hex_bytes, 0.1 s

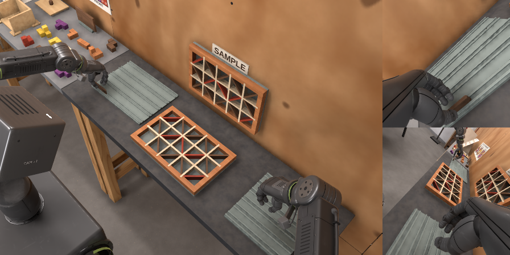R 198 864 453, 0 100 0, -57 0 82, 14, tips 13 26 104, 20 53 105, 5 53 105, -9 33 55, -17 33 50. L -326 955 981, 0 100 0, -69 0 -72, 14, tips 12 -26 105, 20 -53 105, 5 -53 106, -9 -33 55, -18 -33 50. Base. Camera 995, 0 78 63, 100 0 0

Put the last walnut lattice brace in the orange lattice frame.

800800800800800800D2C8008008008008008008008008008008008008008008007FD7FC81B800800800D27800800800800800800800800800800800800800800800800800800
